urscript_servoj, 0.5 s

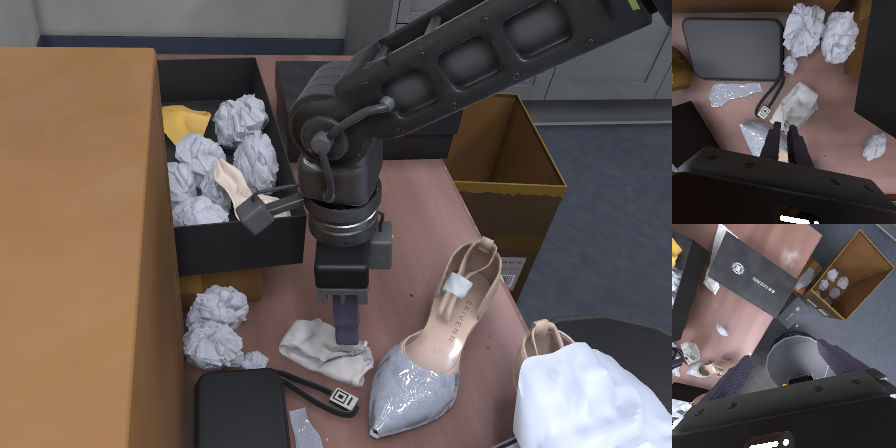R joints -39 27 -5 86 -15 78 39, 462 22 376, 0 0 -100, 0 -100 0, 110. L joints 57 38 22 90 -36 55 15, 411 511 79, -11 -8 -99, 53 -85 0, 14. Torso joints 506. Camera 220 899 600, 37 -65 -66, -82 -57 10
servoj([-0.6865, 0.4779, -0.0795, 1.5087, -0.2534, 1.3687, 0.6891]) # right
rq_move(0) # right
servoj([0.9884, 0.6557, 0.3753, 1.5683, -0.6342, 0.9621, 0.2555]) # left
rq_move(223) # left
set_torso([0.506])

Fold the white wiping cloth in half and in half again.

servoj([-0.6866, 0.4767, -0.0795, 1.5101, -0.2534, 1.3688, 0.6892]) # right
servoj([0.9499, 0.7305, 0.3725, 1.3625, -0.5737, 1.1823, 0.2393]) # left
